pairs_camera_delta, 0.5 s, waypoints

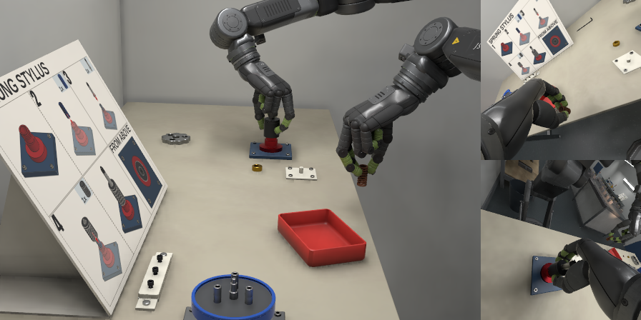R 67 -75 1334, -2 95 33, 85 19 -49, 26, tips 15 26 124, 24 67 125, 6 67 125, -10 43 56, -22 42 51. L 199 10 1013, -3 95 33, 99 -1 11, 8, tips 15 -35 124, 24 -57 125, 6 -59 125, -10 -43 56, -22 -42 51. Base. Camera 427, 3 -94 -33

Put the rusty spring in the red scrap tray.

R: position x=+0 y=+1 z=+0 rotation rx=-1.1 ry=+29.8 rz=+10.6 grip=-14 thumb thumb_x=+2 thumb_y=+14 thumb_z=-4 index index_x=-1 index_y=-7 index_z=-2 middle middle_x=+0 middle_y=-8 middle_z=-2 ring ring_x=+1 ring_y=-1 ring_z=+0 little little_x=+1 little_y=+0 little_z=+0 | L: position x=+0 y=+0 z=+0 rotation rx=-0.1 ry=+0.0 rz=+0.0 grip=-8 thumb thumb_x=+0 thumb_y=-8 thumb_z=-2 index index_x=-1 index_y=+3 index_z=-1 middle middle_x=+0 middle_y=+5 middle_z=-2 ring ring_x=+0 ring_y=+1 ring_z=+0 little little_x=+0 little_y=+0 little_z=+0 | base forward=+0 left=+1 turn_left=+0.0
